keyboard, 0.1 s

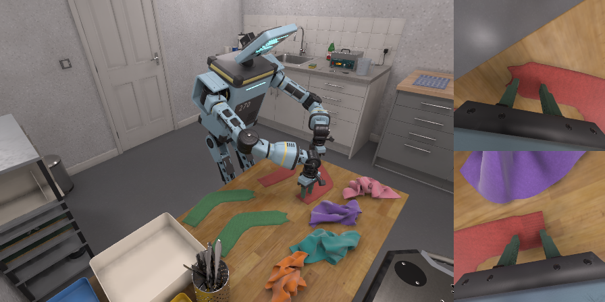R 365 873 931, 0 100 0, -81 0 -59, 42. L 491 871 1207, 0 100 0, 5 0 -100, 42. Base. Camera 1651, -2 54 84, 100 4 0

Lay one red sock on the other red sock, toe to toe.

R> d1 L> d1
